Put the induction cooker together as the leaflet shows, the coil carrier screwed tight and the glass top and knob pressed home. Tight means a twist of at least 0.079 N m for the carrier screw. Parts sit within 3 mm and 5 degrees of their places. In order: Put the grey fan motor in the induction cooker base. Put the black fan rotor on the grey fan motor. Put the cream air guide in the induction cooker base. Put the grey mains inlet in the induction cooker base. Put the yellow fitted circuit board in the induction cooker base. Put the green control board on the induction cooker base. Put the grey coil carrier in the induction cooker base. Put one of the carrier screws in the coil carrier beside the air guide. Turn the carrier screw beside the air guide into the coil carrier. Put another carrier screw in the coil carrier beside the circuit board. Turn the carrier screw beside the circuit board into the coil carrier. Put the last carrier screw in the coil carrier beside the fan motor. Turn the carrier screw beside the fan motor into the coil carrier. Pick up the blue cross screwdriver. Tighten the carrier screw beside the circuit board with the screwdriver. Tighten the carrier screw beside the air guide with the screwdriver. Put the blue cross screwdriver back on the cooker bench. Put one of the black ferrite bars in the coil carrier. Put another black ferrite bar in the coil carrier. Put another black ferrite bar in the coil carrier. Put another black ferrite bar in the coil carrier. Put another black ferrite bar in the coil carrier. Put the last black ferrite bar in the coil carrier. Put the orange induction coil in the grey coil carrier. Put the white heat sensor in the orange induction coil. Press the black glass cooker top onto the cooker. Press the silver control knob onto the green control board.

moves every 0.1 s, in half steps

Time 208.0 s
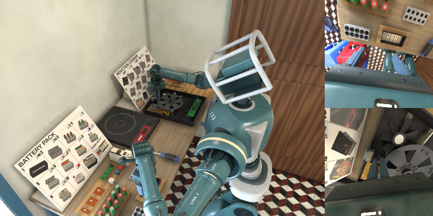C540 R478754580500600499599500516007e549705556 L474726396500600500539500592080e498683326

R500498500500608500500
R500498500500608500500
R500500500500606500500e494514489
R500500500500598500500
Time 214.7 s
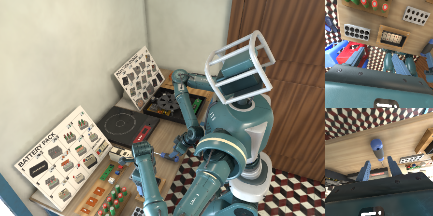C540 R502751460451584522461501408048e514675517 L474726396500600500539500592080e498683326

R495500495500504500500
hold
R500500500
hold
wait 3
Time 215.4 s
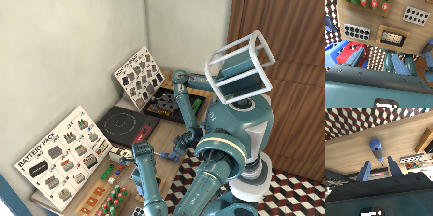C540 R502751460451584522460501408048e514675516 L474726396500600500539500592080e498683326

R500516500
R500534502
R500544502498498500500
R500546500
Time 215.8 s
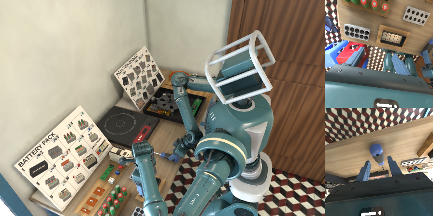C540 R501757460451584522460500408048e514679515 L474726396500600500539500592080e498683326

R502540500
R500528500
R500514500
hold
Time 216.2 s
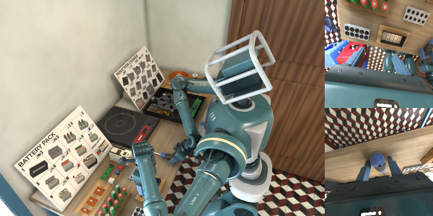C540 R502764460450584521461500408048e513683514 L474726396500600500539500592080e498683326

hold
R500500500500500498460
R500500500500500498460
R500498500500500500460
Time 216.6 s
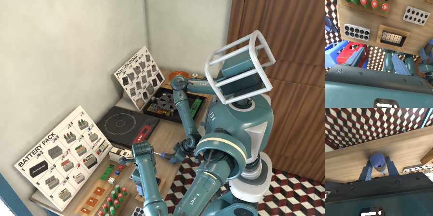C540 R502764460451585521461500408034e513683514 L474726396500600500539500592080e498683326

R500498500500500502466
R500500500
R500500500500500500500
hold
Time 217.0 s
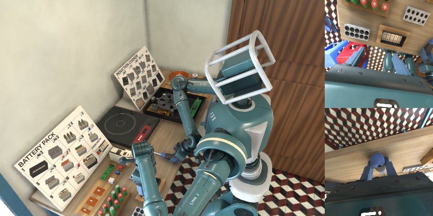C540 R502764460451585521461500408032e513683514 L474726396500600500539500592080e498683326

hold
hold
R500484502
R501466504500502498500
R503446514496506489500
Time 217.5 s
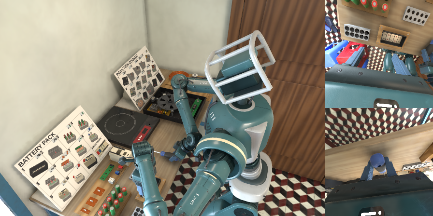C540 R502760461452585521460500408032e514680515 L474726396500600500539500592080e498683326

R504430524492512481500
R506420533487516476500
R505414540485518472500
R506412546484522470500
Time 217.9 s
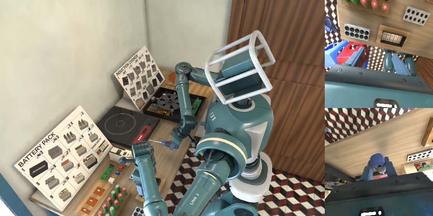C540 R503743468470594517450500413032e520670530 L474726396500600500539500592080e498683326

R506416552482526471500
R506424556481526473500
R507432558481526473500
R505444560479528475500
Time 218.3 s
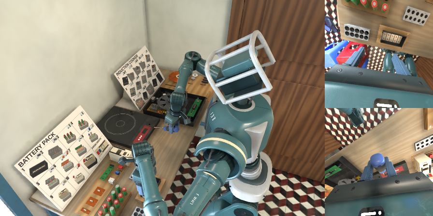C540 R504726479493600507435501424032e533664547 L474726396500600500539500592080e498683326

R505456562477530476500
R505462562478530478500
R504464564476530478500
R502466565474532480500
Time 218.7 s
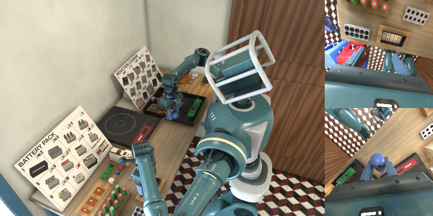C540 R505717493510599488419501441032e547667559 L474726396500600500539500592080e498683326

R502468567474532482500
R502470567473532485500
R500472567471534487500
R499474569472534489500
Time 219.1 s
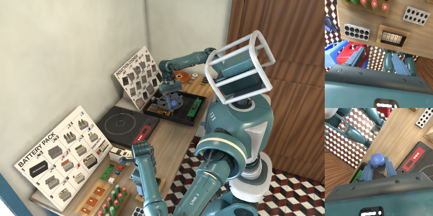C540 R506710508516592464407501463032e561671566 L474726396500600500539500592080e498683326

R497476570472534491500e557512520
R497480570470534491500e554512516
R495482574468534494500e551512513
R496484576469534498500
